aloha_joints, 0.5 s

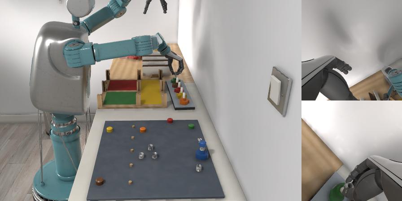R joints 111 9 -102 76 61 -74 82, 658 -22 80, 3 -2 -100, 99 -14 3, 10, tips 15 33 124, 21 59 125, 4 58 125. L joints 128 12 -56 73 66 -115 51, 561 81 413, 0 0 -100, -100 0 0, 96, tips 15 12 123, 21 -106 124, 4 -106 125. Torso joints 182. Base. Camera 103 -1614 652, 23 88 -41, 97 -25 0
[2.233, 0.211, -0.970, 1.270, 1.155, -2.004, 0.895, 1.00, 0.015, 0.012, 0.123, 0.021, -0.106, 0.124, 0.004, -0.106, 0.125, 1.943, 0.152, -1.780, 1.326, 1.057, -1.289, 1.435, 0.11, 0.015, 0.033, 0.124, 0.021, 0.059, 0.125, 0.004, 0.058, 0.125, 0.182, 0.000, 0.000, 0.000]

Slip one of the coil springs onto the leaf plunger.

[2.233, 0.212, -0.970, 1.270, 1.155, -2.005, 0.895, 1.00, 0.015, 0.012, 0.123, 0.021, -0.106, 0.124, 0.004, -0.106, 0.125, 1.922, 0.150, -1.789, 1.323, 1.037, -1.278, 1.447, 0.00, 0.016, 0.040, 0.122, 0.021, 0.055, 0.123, 0.004, 0.056, 0.124, 0.182, 0.000, 0.000, 0.000]
